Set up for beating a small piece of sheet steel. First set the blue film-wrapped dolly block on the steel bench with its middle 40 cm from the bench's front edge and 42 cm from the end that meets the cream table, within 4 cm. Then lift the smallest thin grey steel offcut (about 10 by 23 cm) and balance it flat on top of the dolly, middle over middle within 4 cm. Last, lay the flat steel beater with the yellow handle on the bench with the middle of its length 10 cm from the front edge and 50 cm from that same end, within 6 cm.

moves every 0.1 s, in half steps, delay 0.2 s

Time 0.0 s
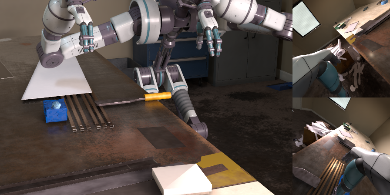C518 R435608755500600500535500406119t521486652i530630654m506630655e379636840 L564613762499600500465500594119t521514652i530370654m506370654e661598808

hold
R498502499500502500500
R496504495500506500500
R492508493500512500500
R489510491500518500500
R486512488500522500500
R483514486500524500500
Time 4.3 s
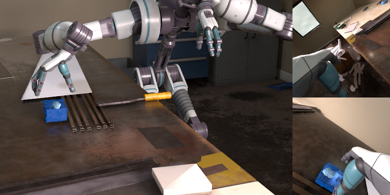C518 R406649726500600500404500472119t521486652i530630654m506630655e377619832 L564613762499600500465500594119t521514652i530370654m506370654e661598808

R499518497t500516504i500490503m500494501
R498524499t500501500i500499500m500498500e498502508
R498530499t500499500i500500499e498504508
R498532499e497506510
R498534499498502499500e499506506
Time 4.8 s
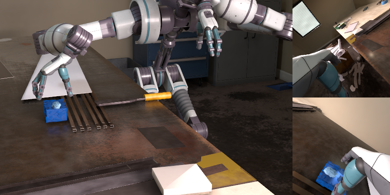C518 R406654726500600500404500472110t521493654i530622656m506625655e377619833 L564613762499600500465500594119t521514652i530370654m506370654e661598808

R498534496t500499500
R497532498
R498528499
R498520499
R499514497
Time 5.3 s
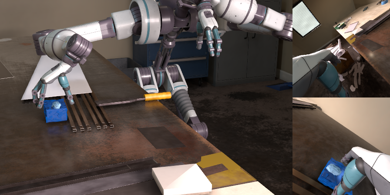C518 R405663725500600500404500472112t521490653i530620656m506626655e377621834 L564613762499600500465500594119t521514652i530370654m506370654e661598808

hold
hold
hold
R500500500t500503500i500504498m500497500
Rt500505500i500503498m500495500
Rt500505500i500503498m500495500
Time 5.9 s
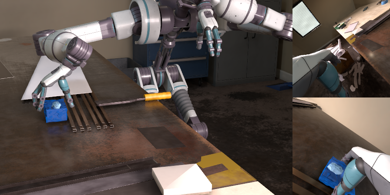C518 R405665725500600500404500472111t521491653i530620656m506625655e377621834 L564613762499600500465500594119t521514652i530370654m506370654e661598808

Rt500505500i500504498m500495500
Rt500505500m500495500
Rt500505500i500509498m500495500
Rt500504500m500495500
Rt500504500m500495500
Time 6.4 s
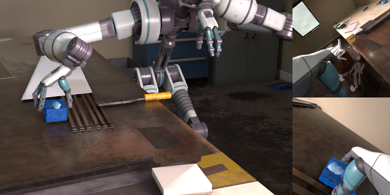C518 R405665725500600500404500472098t521500653i529620656m506617654e377621834 L564613762499600500465500594119t521514652i530370654m506370654e661598808

Rt500504500m500495500
Rt500504500m500495500
Rt500504500m500495500
Rt499500500m499500500
Rt500514501i500493502m500496500
Rt501528499i500484504m500491499
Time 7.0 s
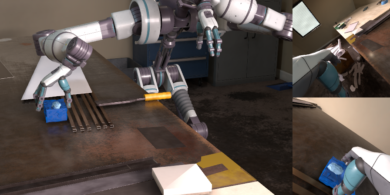C518 R405665725500600500404500472093t521504653i529625655m506611655e377621834 L564613762499600500465500594119t521514652i530370654m506370654e661598808

Rt502539496i500477504m501486499
R498500499499500502500i500482502m500486498
Rt502537495m500484498
hold
Rm501483498
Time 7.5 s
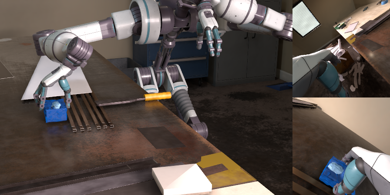C518 R405665725500600499404500472083t521509654i530613658m505611654e377621834 L564613762499600500465500594119t521514652i530370654m506370654e661598808

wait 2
R498498499
R498494499
R498488499
R498480499
R498472499
R498464499i499486501m500485498
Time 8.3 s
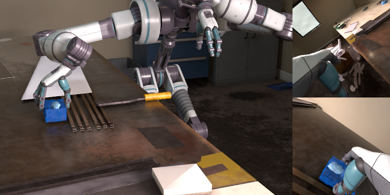C518 R405664725501600500404501472083t522509654i530613658m506611655e377621834 L564614762499600500465500594119t521514652i530370654m506370654e661598808

R498456499
R498458499499500502500
R497458498
R497466498t502538493i500484500m500483498
R498482499t502519494i500484496m500485499
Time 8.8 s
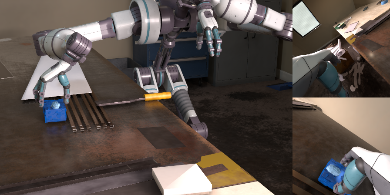C518 R405657725500600499404500472045t523535651i529603658m506599653e377620833 L564613763499600500465500594119t521514652i530370654m506370654e661598808

R498484499t501513496i500486495m500486499
R500488500t498483506i501527497m500503502
Rt497482507i501530499m500505502
Rt498486506i501521499m500502502
Rt499499502i500500499
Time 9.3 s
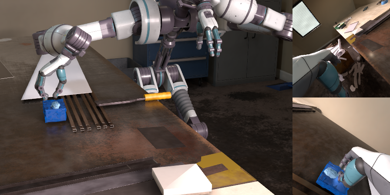C518 R404653725499600500404499472042t522539652i530611656m506591654e377619833 L564613763499600500465500594119t521514652i530370654m506370654e661598808

Rt500485500i500480500m500504500
Rt500481500i500485500m500510500
Rt500479500i500493500m500513500
Rt500484500i500506500m500512500
Rt500487500i500510500m500512500
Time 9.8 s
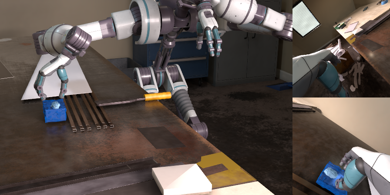C518 R404653725499600500404499472058t522520653i530599655m506598654e377619833 L564613762499600500465500594119t521514652i530370654m506370654e661598808

Rt500488500i500511500m500512500
Rt500488500i500511500m500511500
Rt500488500i500511500m500511500
Rt500488500i500511500m500511500
Ri500508500m500508500
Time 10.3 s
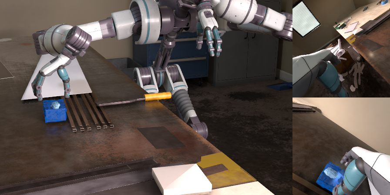C518 R404653725499600500404499472095t521500654i530616655m506616655e377619833 L564613762499600500465500594119t521514652i530370654m506370654e661598808

Rm500505500
hold
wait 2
R500504500
R500510500
R500516500
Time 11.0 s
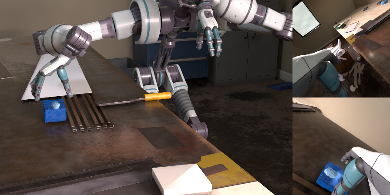C518 R404653725499600500404499472112t521492654i530624655m506624655e377619833 L564613762499600500465500594119t521514652i530370654m506370654e661598808

R500520500
R502526501
R502530501
R503530499
R503528499
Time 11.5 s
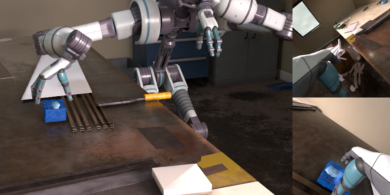C518 R405659725499600500404499472111t521492654i530624655m506624655e377621833 L564613762499600500465500594119t521514652i530370654m506370654e661598808

R500526500501500498500
R500524500
R500518500
R502512501
hold
